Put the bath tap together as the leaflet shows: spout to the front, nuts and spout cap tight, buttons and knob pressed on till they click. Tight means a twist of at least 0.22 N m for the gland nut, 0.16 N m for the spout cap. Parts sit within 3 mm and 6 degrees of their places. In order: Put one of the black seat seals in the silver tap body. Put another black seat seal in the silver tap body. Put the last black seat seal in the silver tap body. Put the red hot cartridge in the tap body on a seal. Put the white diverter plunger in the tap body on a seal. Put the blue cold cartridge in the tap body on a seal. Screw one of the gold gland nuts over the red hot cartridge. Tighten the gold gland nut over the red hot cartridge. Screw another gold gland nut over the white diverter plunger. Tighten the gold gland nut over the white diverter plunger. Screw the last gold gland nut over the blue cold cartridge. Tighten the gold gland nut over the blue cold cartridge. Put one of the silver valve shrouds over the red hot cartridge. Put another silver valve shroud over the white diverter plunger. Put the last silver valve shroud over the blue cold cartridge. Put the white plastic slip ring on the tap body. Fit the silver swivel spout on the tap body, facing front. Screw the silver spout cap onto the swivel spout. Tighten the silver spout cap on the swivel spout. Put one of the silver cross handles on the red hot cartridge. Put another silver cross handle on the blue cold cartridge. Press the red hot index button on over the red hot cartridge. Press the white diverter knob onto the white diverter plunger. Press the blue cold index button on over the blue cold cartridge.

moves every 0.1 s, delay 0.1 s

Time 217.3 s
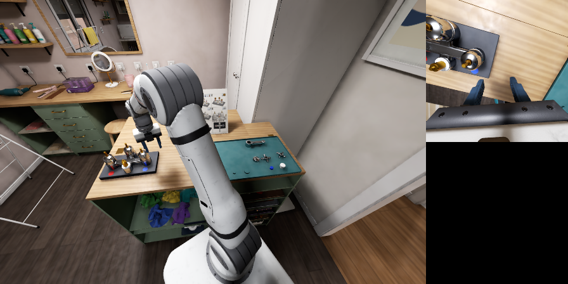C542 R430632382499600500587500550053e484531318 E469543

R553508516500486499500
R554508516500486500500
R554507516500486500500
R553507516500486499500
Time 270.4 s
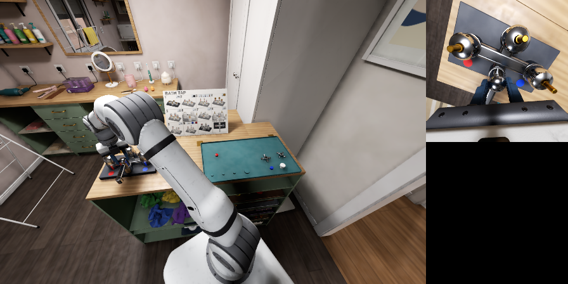C542 R389641369500600500580500560038e459546319 E469543

hold
hold
R501501500500501500500
hold
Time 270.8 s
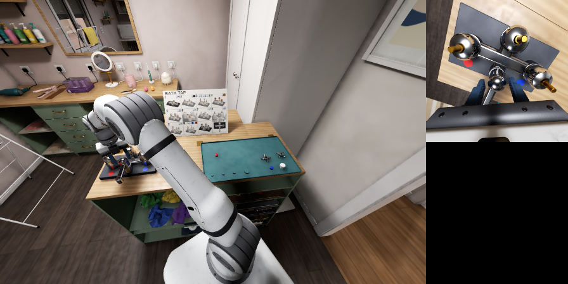C542 R389640369500600500581500559049e459546319 E469543

hold
hold
R501485500
R505471501500500500503
R520467502500499500500
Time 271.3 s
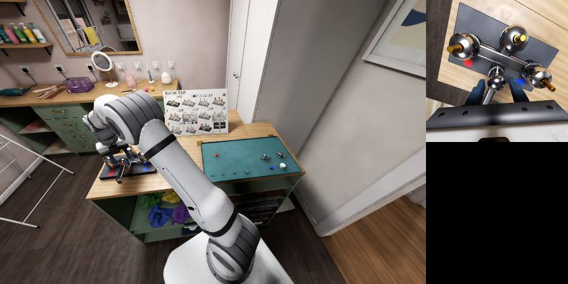C542 R389638369500600500581500559049e460545319 E469543

R536473504500498500500
R547487505500498500500
R553500506500498500500
R554507506500498500500
